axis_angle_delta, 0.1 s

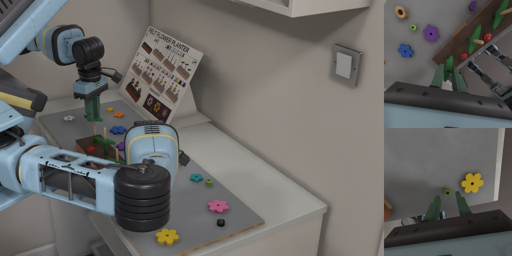R 379 -323 54, 0 0 -100, -17 -98 0, 36. L 462 88 141, 0 0 -100, -91 -42 0, 20. Base. Camera -214 -1161 784, 59 68 -44, 76 -65 1

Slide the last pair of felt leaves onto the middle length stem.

right position: 0.0 0.0 0.0
left position: 0.0 0.0 -0.2; gripper: 1.6
base: 0.0 0.0 0.0
